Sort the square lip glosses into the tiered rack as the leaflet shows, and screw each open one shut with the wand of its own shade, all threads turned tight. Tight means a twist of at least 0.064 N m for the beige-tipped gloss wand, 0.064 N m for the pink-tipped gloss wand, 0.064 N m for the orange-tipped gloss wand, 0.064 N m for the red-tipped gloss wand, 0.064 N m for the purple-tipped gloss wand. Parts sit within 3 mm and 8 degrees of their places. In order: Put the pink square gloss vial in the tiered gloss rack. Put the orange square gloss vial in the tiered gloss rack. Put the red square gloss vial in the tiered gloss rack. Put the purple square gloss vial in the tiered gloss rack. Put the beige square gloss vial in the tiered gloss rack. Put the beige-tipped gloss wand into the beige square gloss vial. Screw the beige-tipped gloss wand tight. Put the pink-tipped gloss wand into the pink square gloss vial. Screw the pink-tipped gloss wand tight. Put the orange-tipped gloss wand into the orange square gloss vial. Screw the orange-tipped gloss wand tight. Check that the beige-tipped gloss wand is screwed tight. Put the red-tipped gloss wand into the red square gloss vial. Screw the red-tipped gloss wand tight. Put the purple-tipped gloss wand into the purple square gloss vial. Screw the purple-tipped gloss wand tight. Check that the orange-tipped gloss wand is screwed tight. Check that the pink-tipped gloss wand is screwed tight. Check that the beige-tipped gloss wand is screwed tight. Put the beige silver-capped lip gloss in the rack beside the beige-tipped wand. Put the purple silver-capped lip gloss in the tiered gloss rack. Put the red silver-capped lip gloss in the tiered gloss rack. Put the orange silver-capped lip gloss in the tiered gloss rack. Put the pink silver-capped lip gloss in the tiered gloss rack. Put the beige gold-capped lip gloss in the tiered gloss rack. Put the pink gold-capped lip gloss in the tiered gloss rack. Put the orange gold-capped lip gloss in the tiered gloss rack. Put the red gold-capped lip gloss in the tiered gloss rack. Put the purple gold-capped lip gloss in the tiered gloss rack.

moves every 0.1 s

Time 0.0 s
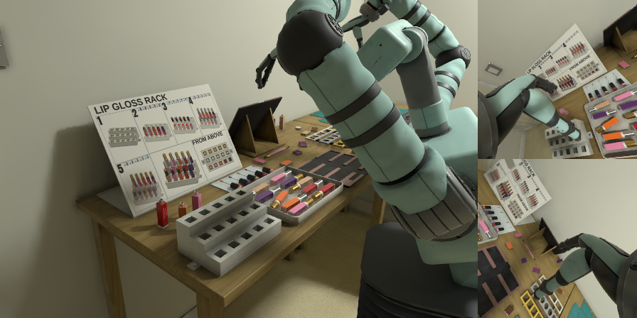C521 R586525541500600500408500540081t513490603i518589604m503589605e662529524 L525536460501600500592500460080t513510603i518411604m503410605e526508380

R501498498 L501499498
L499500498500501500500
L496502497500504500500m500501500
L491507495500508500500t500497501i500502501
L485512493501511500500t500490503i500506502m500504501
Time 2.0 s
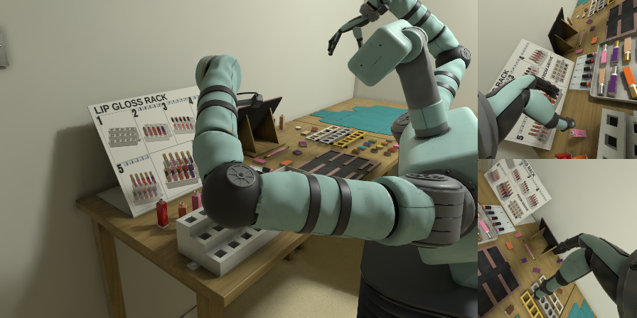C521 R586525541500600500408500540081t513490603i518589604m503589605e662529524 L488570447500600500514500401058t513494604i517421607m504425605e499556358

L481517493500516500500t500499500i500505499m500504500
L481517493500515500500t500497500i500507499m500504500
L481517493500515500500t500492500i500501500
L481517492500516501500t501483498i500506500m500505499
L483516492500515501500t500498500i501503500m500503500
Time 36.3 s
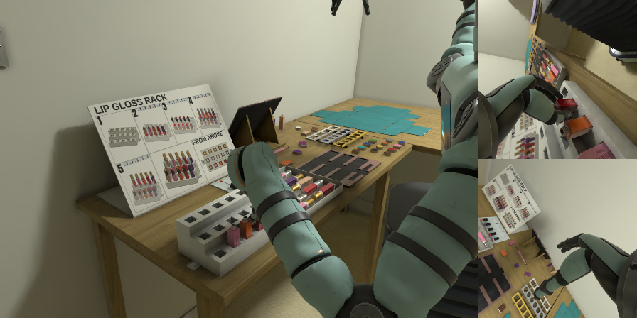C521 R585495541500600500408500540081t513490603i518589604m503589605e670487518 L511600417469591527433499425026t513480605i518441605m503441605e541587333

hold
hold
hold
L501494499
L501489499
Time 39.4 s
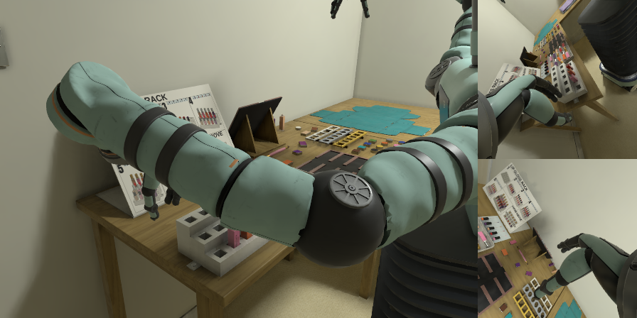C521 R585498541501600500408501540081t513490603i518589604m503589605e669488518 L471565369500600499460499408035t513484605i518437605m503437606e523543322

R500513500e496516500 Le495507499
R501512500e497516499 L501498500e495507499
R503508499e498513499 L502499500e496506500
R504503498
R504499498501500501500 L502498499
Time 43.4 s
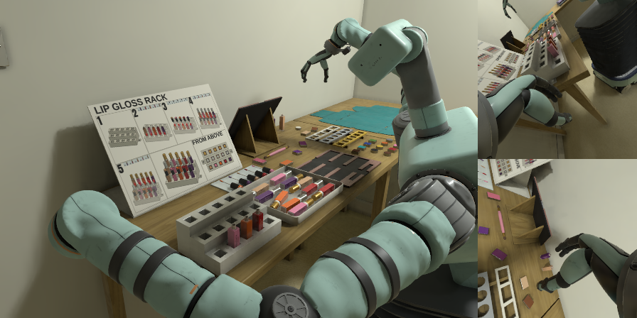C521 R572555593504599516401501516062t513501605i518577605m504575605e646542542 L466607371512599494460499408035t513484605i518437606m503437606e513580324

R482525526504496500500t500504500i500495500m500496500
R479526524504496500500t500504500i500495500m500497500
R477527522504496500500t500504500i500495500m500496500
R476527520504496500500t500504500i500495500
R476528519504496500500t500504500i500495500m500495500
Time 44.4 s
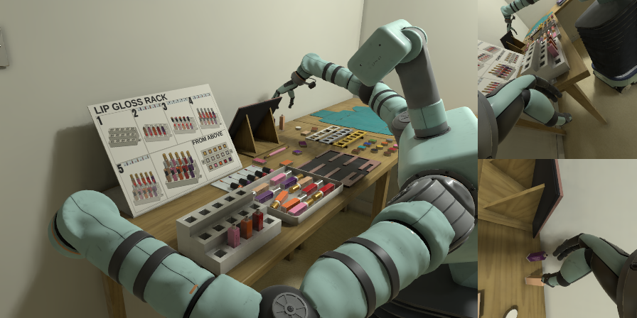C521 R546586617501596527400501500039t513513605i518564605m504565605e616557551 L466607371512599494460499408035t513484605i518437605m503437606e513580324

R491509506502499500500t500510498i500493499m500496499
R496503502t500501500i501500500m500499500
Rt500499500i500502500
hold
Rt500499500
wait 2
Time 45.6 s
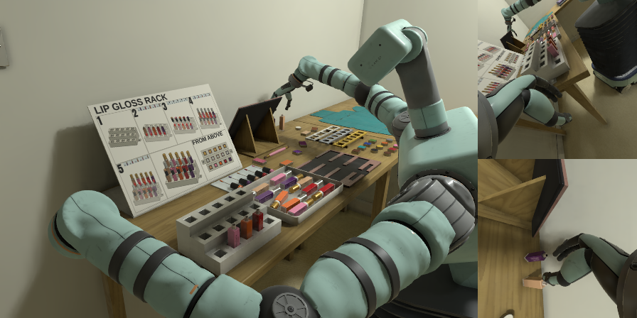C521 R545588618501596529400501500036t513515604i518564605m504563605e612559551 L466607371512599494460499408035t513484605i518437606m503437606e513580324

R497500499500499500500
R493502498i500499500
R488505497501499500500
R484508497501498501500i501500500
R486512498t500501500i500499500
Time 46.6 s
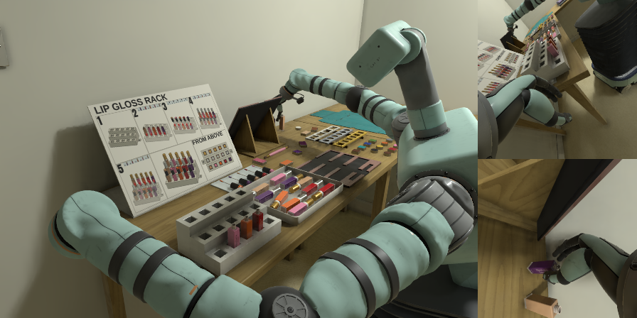C521 R536600617499596529400500497031t513518605i518562605m503562605e605564551 L466607371512599494460499408035t513484605i518437606m503437606e513580324

R501502498i499500500
Ri500501500
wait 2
R502498499
R503498499501499500500t500503500i500498500m500497500
Rt500505500i500495500m500495500
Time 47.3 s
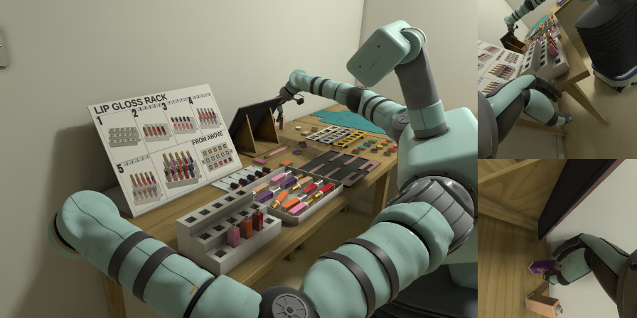C521 R536601617499595530400501496032t513517605i518562605m503561605e605564551 L466607371513599494460499408035t513484605i518437605m503437606e513580324

R502498499t500505500
Rt500505500i500495500m500495500
Rt500504500i500495500m500495500
Rt500504500i500495500m500495500
Rt500504500i500495500m500495500
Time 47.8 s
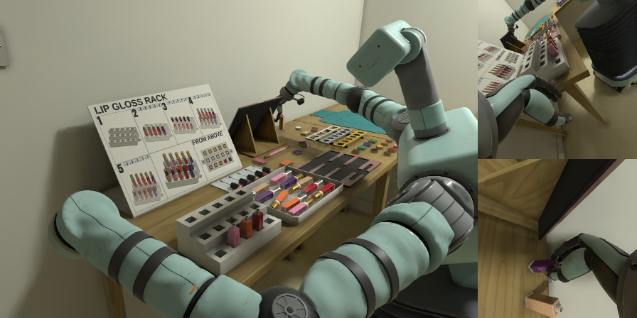C521 R536601617499595530400501496017t513524605i518554605m503553605e605564551 L466607371512599494460499408035t513484605i518437605m503437606e513580324

Ri500495500m500495500
Rt500502500i500499500m500499500
Rt500508498i500496499m500499499
Rt501515495i499493497m500497498
Rt501518493i499490496m500495497
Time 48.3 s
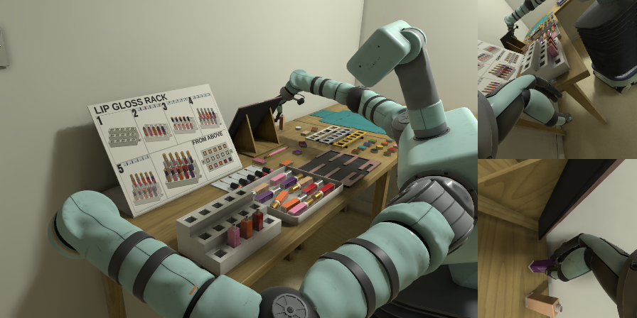C521 R536601617499595530400501496014t513526605i518552606m503552605e605564551 L466607371512599494460499408035t513484605i518437605m503437606e513580324

Rt501516494
Rt501516494i500489496m501493497
R502495498t501516495m501493498
R504491498
R507484498
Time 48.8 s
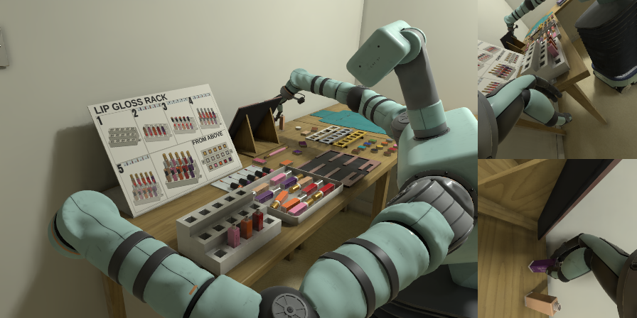C521 R537599617499595530400501496013t513526604i518552605m504552605e606563551 L466607371513599494460499408035t513484605i518437606m503437606e513580324

R511479497
R518477493
R526477489
R533477484
R536478480
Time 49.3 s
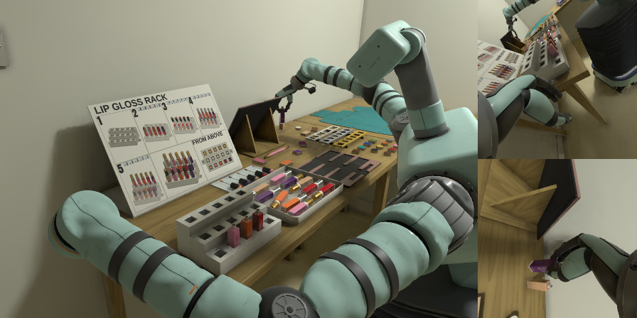C521 R548588613499595531400500496013t513526604i518552605m504552605e622556551 L466607371513599494460499408035t513484605i518437605m503437606e513580324

R532481476499499500500
R526485470499498500500
R518488462499496500500
R511491455498494500500
R507493451498494500500 L501499499
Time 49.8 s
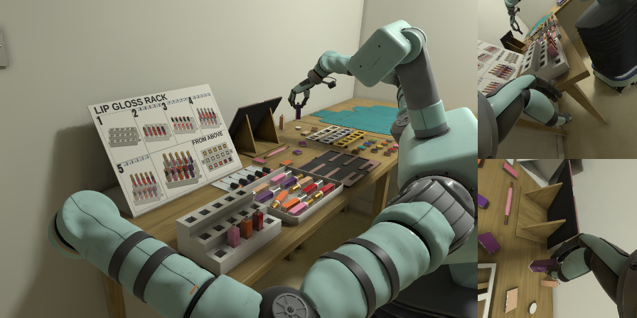C521 R560580595498595530400501491013t513526604i518552605m504552605e644544544 L466607371513599494460499408035t513484605i518437605m503437606e513580324

R506494450499494500500
R505495449499494500500
R503495449499494500500e516492489
R503495449498494499500
R504494449498494500500
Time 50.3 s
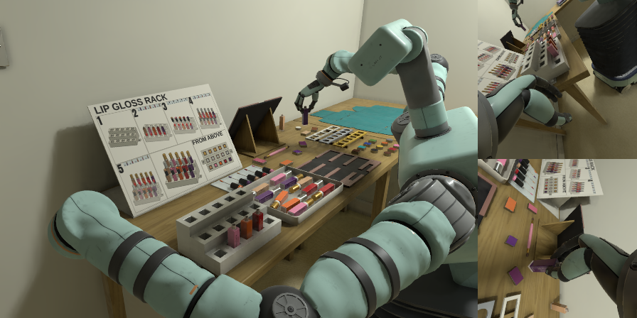C521 R562578567495595530402501480013t513526604i518552605m504552605e655536535 L466607371512599494460499408035t513484605i518437606m503437606e513580324

R502495450499494500500
R499495450499494500500t502517495m500493497
R495497450499494500500
R491498450499493500500
R487499450499493500500
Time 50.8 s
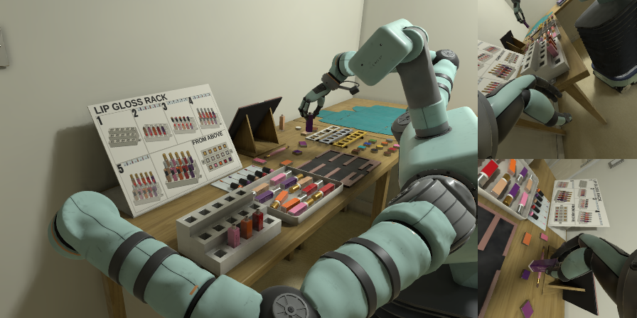C521 R560577539492595529405502469013t513526605i518552605m504552605e658533530 L466607371513599494460499408035t513484605i518437606m503437606e513580324

R485500451499493500500
R484500452499493500500
R483500452499493500500
R484501452498493500500
R485501453498493500500e431558542
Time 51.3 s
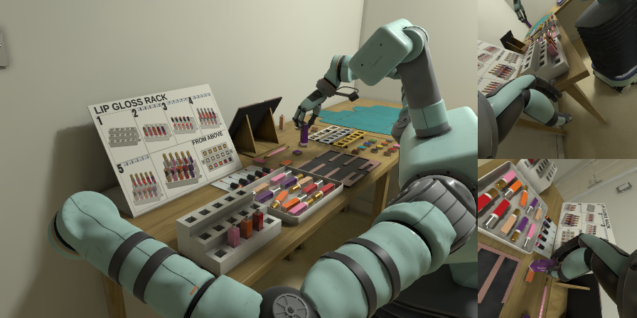C521 R550578512490596528409503458013t513526605i518552605m504551605e641541543 L466607371512599494460499408035t513484605i518437606m503437606e513580324

R484500454499494500500
R483499453500493501500
R484498451500493501500
R485498451500493500500
R485499452500493500500
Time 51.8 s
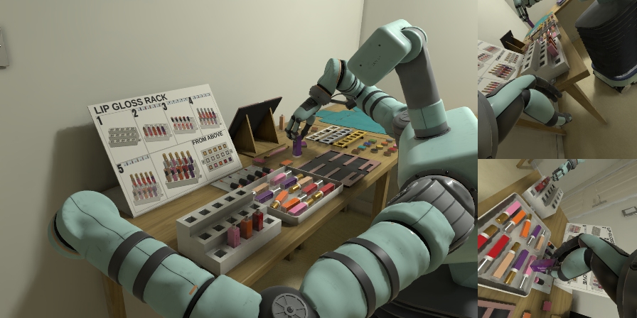C521 R541578486486596526416503447013t513526605i518552605m504551605e600557549 L466607371512599494460499408035t513484605i518437606m503437606e513580324

R485499453499494500500
R485499452499494500500
R484499452499493500500
R485500452499493500500e454504468
R485500453499493500500
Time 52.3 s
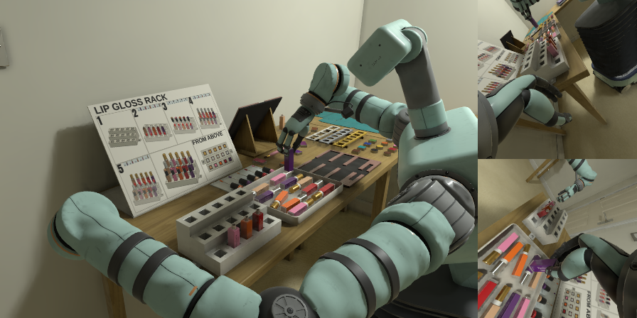C521 R531578459484596525423504437013t513526605i518552605m504551605e571554533 L466607371513599494460499408035t513484605i518437606m503437606e513580324

R485499453498494500500
R485500454498494501500
R485502458499493501500e472511465
R486504462499494500500
R488508470498496500500
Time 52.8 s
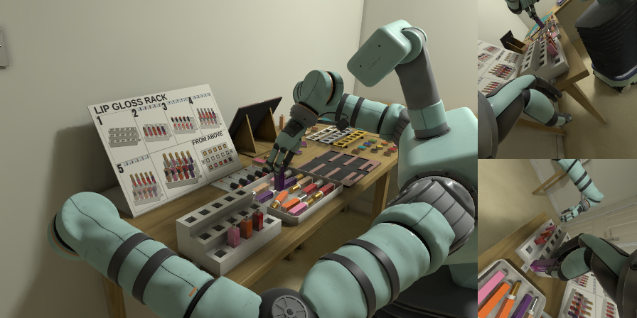C521 R523580434482596523431504428013t513526605i518552605m504551605e554555512 L466607371513599494460499408035t513484605i518437606m503437606e513580324

R490512478
R493515485
R495516490
R496512494
R498507497
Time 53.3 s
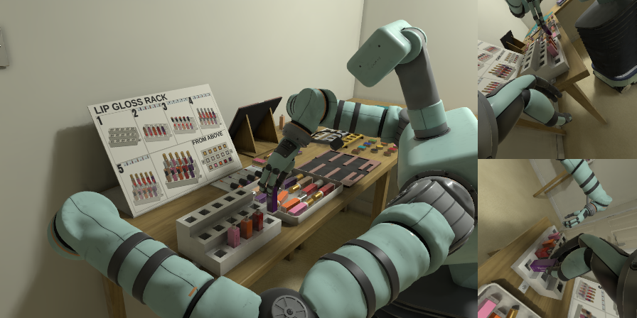C521 R518588425481596521432503427013t513526605i518552605m504551605e549561505 L466607371513599494460499408035t513484605i518437605m503437606e513580324

R500503499
hold
hold
hold
hold
R501498502
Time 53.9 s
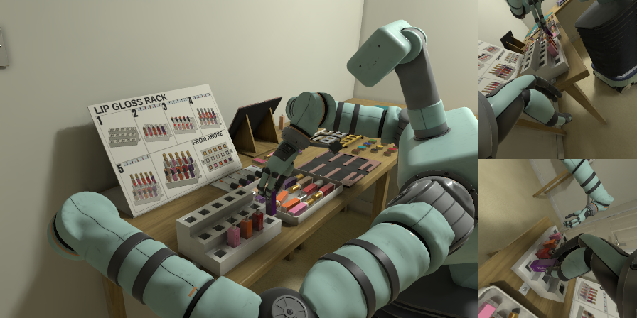C521 R518589424481596521432503427013t513526605i518552605m504551605e549562504 L466607371513599494460499408035t513484605i518437606m503437606e513580324

hold
hold
hold
R501501501501496502500
R500503501502492503500
R500503501501494502500
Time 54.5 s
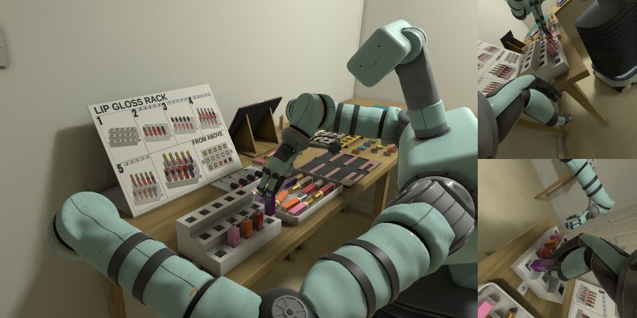C521 R517590425478595521436502423013t513526605i518552605m504551605e549564505 L466607371513599494460499408035t513484605i518437606m503437606e513580324

R501503500
R502505500e500511499
R502506500
R501506500
R501508501
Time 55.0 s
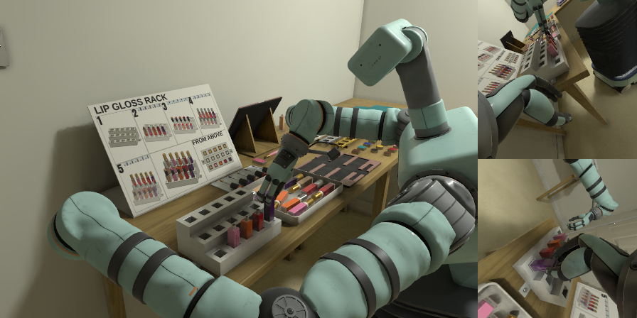C521 R517593425477595521438502422012t514526605i518552605m504551605e549568506 L466607371513599494460499408035t513484605i518437606m503437606e513580324

R501509501
R502508501
R502506501
R501504500
R502502500
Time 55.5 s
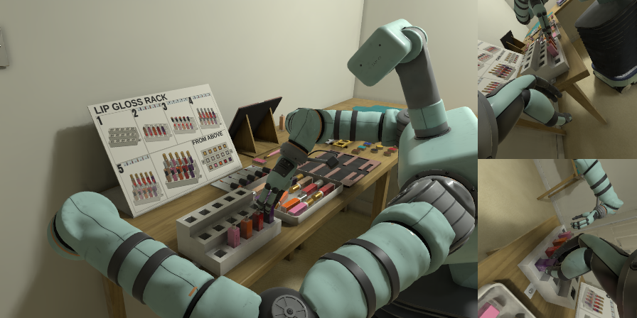C521 R517598425477595521438502422012t514526605i518552605m504551605e550572506 L466607371513599494460499408035t513484605i518437606m503437606e513580324

R502500501
hold
hold
Rt501513496i499493498m500495498
R502498501t500504499i500498499m500498499
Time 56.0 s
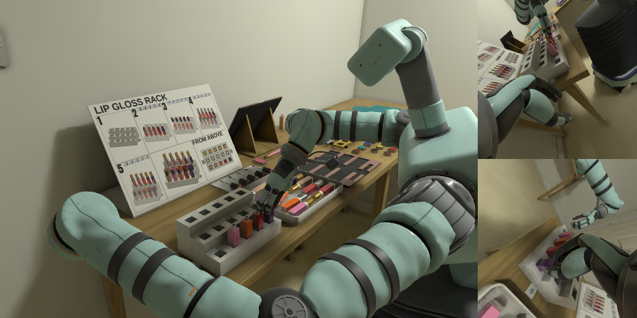C521 R517599425477595521438502422013t514526605i518552605m504551605e550572506 L466607371513599494460499408035t513484605i518437606m503437606e513580324

Rt500499500i500501500m500501500
Rt500499500i500501500m500501500
Rt500498500i500502500m500502500
Rt500498500i500502500m500503500
Rt500495500i500505500m500505500
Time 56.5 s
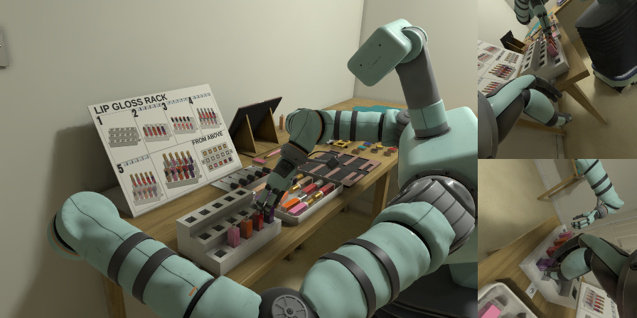C521 R517599425477595521438502422019t514523605i518555605m504555605e550572506 L466607371513599494460499408035t513484605i518437605m503437606e513580324

Rt499496500
Rt499498499i500502500
hold
hold
R502495501
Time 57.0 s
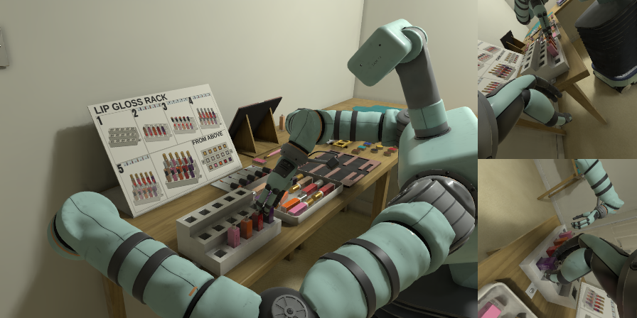C521 R517598425477595521438502422025t513520604i518558605m504558605e550572506 L466607371513599494460499408035t513484605i518437605m503437606e513580324

R502490501m500501500
R501484500
R501479500
R502476502
R503476506500501500500i500501500
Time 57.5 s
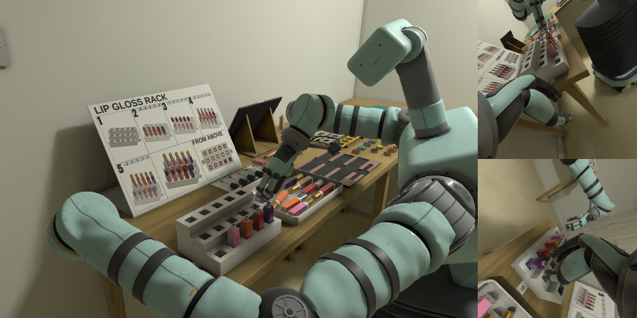C521 R518589426477595521438502422025t513520604i518558605m504558605e550565506 L466607371513599494460500408035t513484605i518437605m503437606e513580324

R507480515500504500500
R512485527500507500500t500499500m500501500e510490520
R516490538500509500500i500501500
R517493545501511500500i500501500m500501500
R518493548501512500500t500499500m500501500
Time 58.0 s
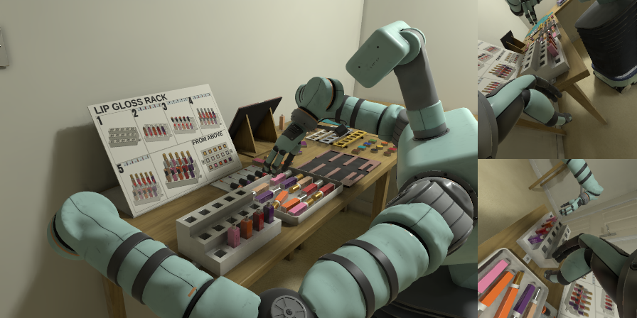C521 R524583445480595525426502433027t513520604i518559605m503559605e558557519 L466607371513599494460500408035t513484605i518437606m503437606e513580324

R519494547501512500500i500501500m500501500
R519495547501512500500e534496534
R518495547501512499500t500499500i500501500m500501500
R518495547501512499500
R518495547500512500500t500498500i500501500m500501500
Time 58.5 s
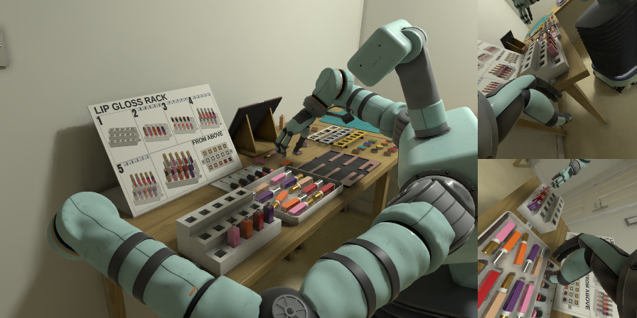C521 R534580471485595529413501451030t513518604i518561605m503561605e579553538 L466607371513599494460500408035t513484605i518437606m503437606e513580324

R518495548501513500500
R519495548501513499500i500501500m500501500
R519493548501512499500e553501518
R518493549501512500500t500499501i500501500m500501500
R519494548501512500500
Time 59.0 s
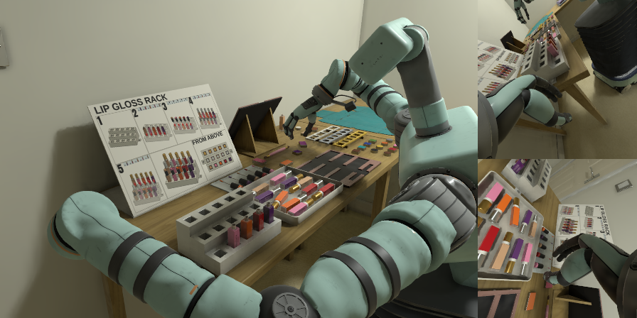C521 R544578497492595532404501472033t512517604i518562605m503562605e609551549 L466607371513599494460500408035t513484605i518437605m503437606e513580324

R519495547501512500500t500499500i500501500
R516495547501512500500
R514497548500512499500
R514498548500511500500
R513499549501511500500m500501500e538486482
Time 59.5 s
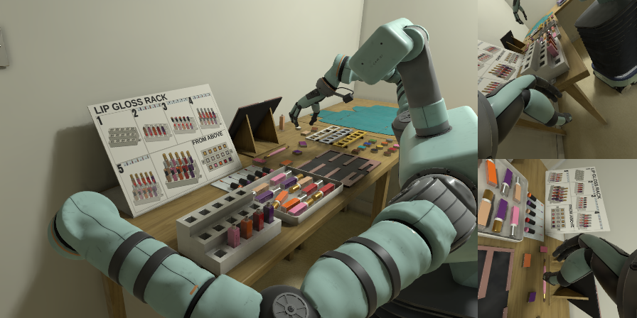C521 R553577524499594533400501494034t512516604i518563605m503562605e641542544 L466607371513599494460500408035t513484605i518437606m503437606e513580324

R512500549501511500500
R511501550501511500500
R511500550501511500500
R512501549501511500500e508499496
R512502549501511501500
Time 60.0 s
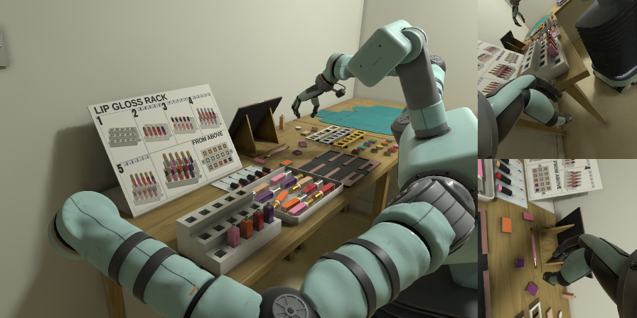C521 R559578552506594533401501515034t512516604i518563605m503563606e653538536 L466607371512599494460499408035t513484605i518437605m503437606e513580324

R511502549501511500500
R511501549501511500500
R510500548501511500500t500499500i500501500
R510500548501511500500
R509501548501511500500
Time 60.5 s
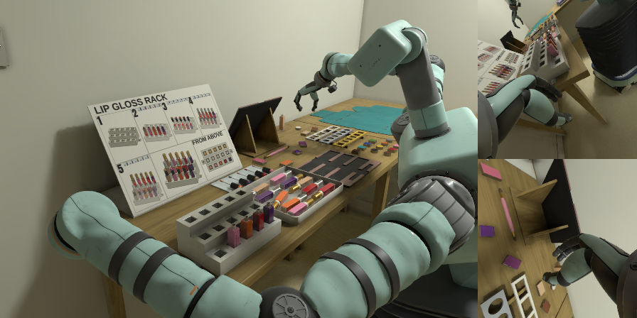C521 R565579580513594531407501536035t512515604i518563605m503563606e653538537 L466607371512599494460499408035t513484605i518437605m503437606e513580324

R503503546501510500500
R495506543501508500500
R487508541501506500500
R483509539501505500500
R482509537501504501500
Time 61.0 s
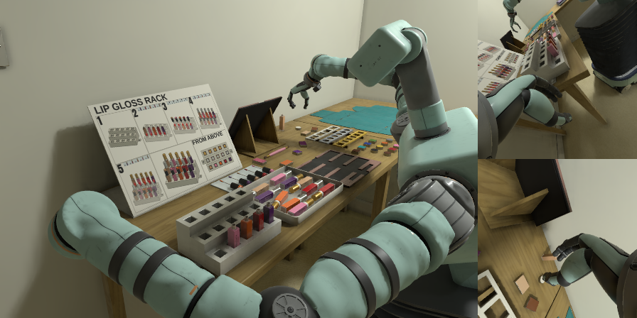C521 R560583604517594529412501548036t512515604i518564605m503563606e641546545 L466607371512599494460499408035t513484605i518437606m503437606e513580324

R481509537501504501500
R481508537501504500500e456523514
R481509535501504500500
R482510529502504500500
R484514522501503500500i500499500
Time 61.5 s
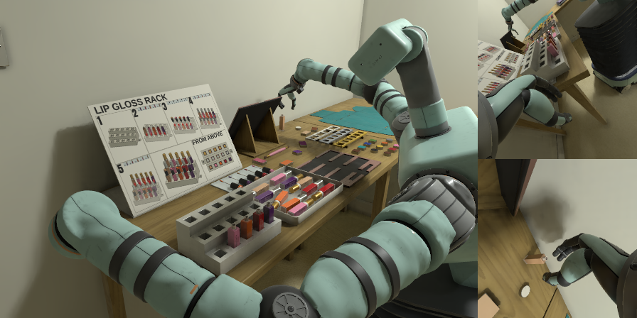C521 R551588624519594528416501554036t512515604i518564605m503563606e619557551 L466607371512599494460499408035t513484605i518437606m503437606e513580324

R488517513
R491519505t500501500m500499500
R493519501
R495518499501500500500
R497512499
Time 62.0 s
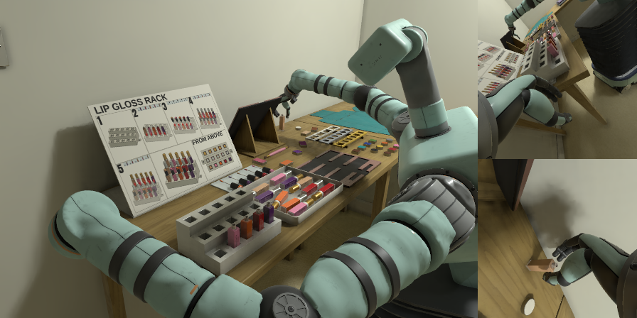C521 R547599627519594528416500555034t512516604i518563605m503562605e612563552 L466607371512599494460499408035t513484605i518437606m503437606e513580324

R498507499
R499503499
hold
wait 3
R501498498
R501498497
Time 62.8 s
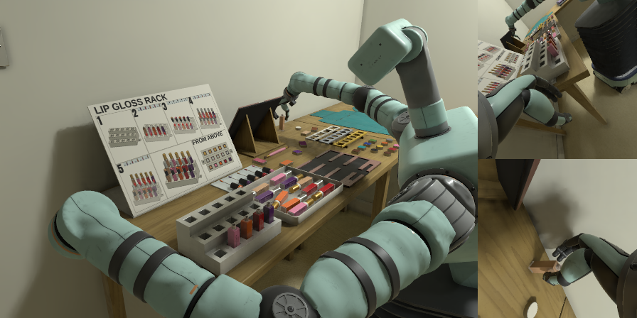C521 R547600627519594528416500555034t512516604i518563605m503562605e611564552 L466607371512599494460499408035t513484605i518437605m503437606e513580324

R501498497
hold
hold
R502498500
R502498501500501500500t500502500i500497500m500497500
Rt500504500i500495500m500495500
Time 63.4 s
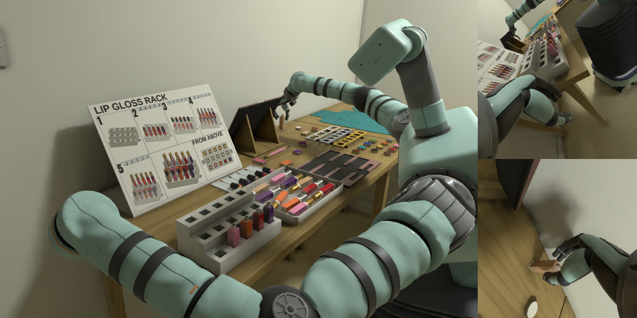C521 R547600627519594528417500555033t512516604i518562605m503562605e611564552 L466607371512599494460499408035t513484605i518437606m503437606e513580324

Rt500504500i500495500m500494500
Rt500504500i500495500m500494500
Rt500504500i500495500m500494500
Rt500504500i500495500m500494500
Rt500504500i500495500m500494500
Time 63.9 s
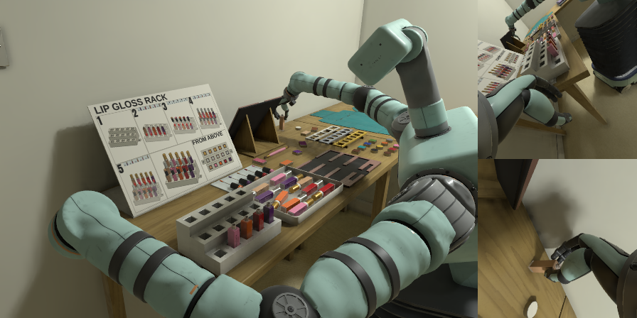C521 R547600627519594528417501556019t513522604i518554605m503552606e611564552 L466607371512599494460499408035t513484605i518437606m503437606e513580324

Rt500504500i500495500m500494500
Rt500499500i500495500m500499499
Rt500503499i500498499m500498498
Rt501510497i499496498m500496498
Rt501517495i499493497m500495498
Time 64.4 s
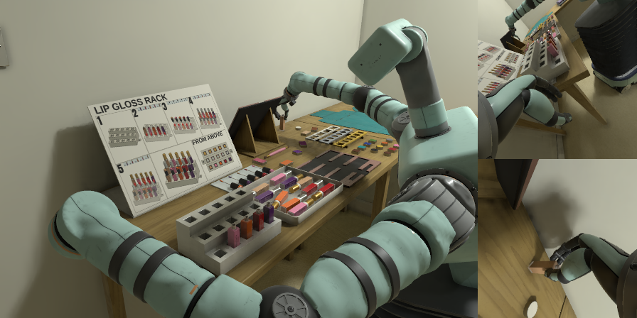C521 R547600627519594528417501556015t513523604i518550605m503550605e611564552 L466607371512599494460499408035t513484605i518437605m503437606e513580324

Rt501518495i499491497m500494498
R502498499
R502495499t501515495
R503492498i500490496m501493497
R505486497
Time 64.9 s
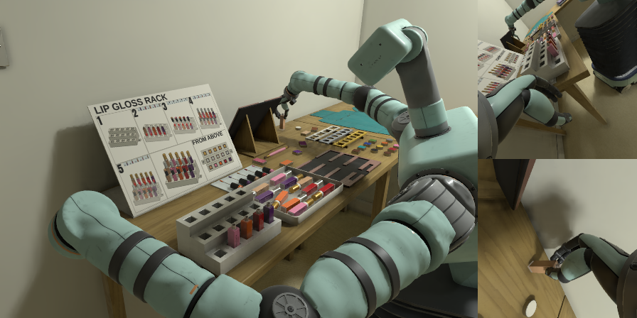C521 R547599627519594528417501556013t513525604i517551605m503550606e612563552 L466607371512599494460499408035t513484605i518437605m503437606e513580324

R508480494
R512477487500498500500
R517477479500496500500
R522478473500495500500
R525479469500494500500
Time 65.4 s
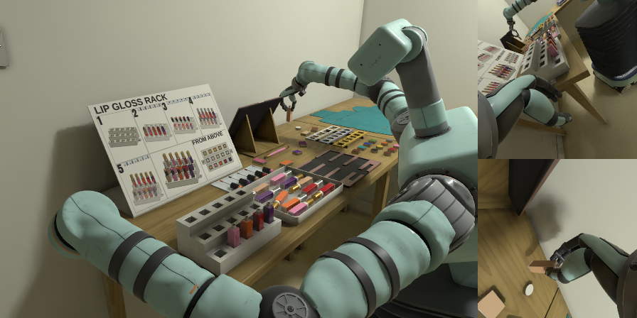C521 R555588619518594530414500551013t513524604i518550605m504549605e626555551 L466607371513599494460499408035t513484605i518437606m503437606e513580324

R524479467499493500500
R522481465499493500500
R515485461499491500500
R507489457499489500500e523486487
R502492454499488500500
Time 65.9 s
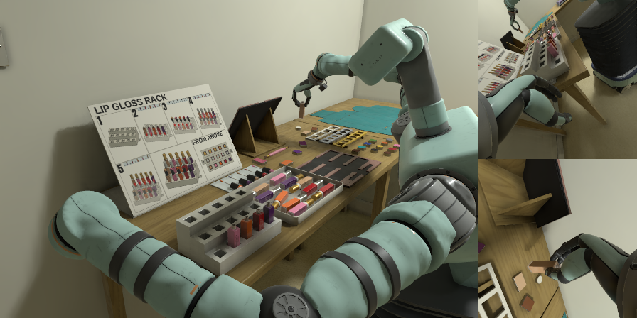C521 R563580599513593534407500537013t513524604i518550605m504549605e646542542 L466607371513599494460499408035t513484605i518437606m503437606e513580324

R499493452498488500500
R498494451498488500500
R498494451499488500500
R498493451499487500500
R498492451499487500500
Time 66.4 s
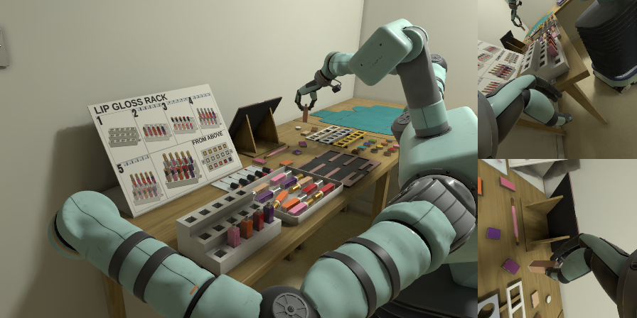C521 R562577572505593536401500514013t513524604i518550605m504549605e655537535 L466607371513599494460499408035t513484605i518437606m503437606e513580324

R498492451499488500500
R498493451499488500500
R496494452499487500500e500504501
R493495453499486500500
R488497454499486500500
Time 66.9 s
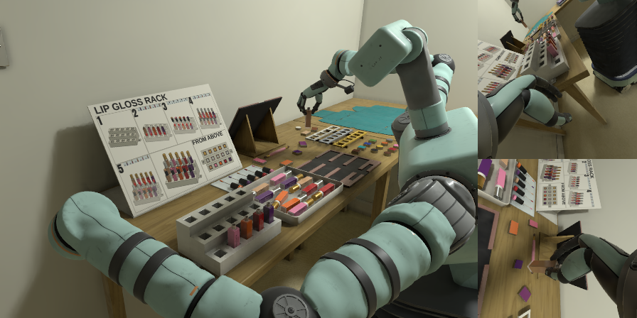C521 R559574545497593536400500490013t513524604i518550605m504549605e657537533 L466607371513599494460499408035t513484605i518437606m503437606e513580324

R486498454499486500500
R484498454499485500500
R482497454500485500500
R482498454500485500500
R483498455499485500500
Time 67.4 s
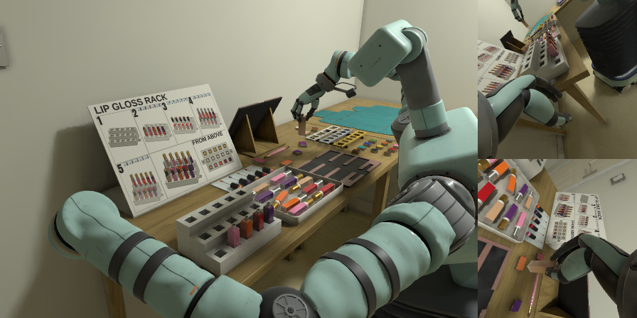C521 R549573520488593535407501464012t513524604i518550605m504549605e643542543 L466607371512599494460499408035t513484605i518437605m503437606e513580324

R484497457499486500500e448523521
R485497461500487500500
R489498471500490501500
R494498482500494501500
R499498491
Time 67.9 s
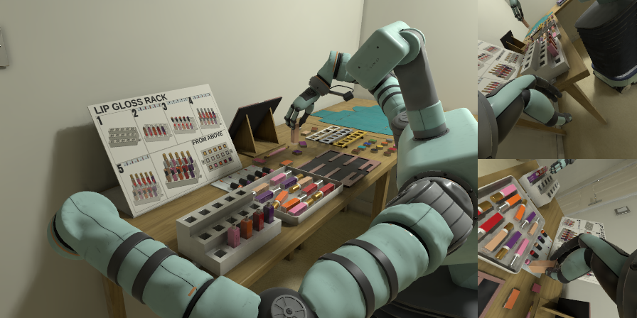C521 R542573502481593532416501446012t513524604i518550605m504549605e621550550 L466607371513599494460499408035t513484605i518437605m503437606e513580324

R501498498499499500500
hold
hold
R501499500
hold
R501499501
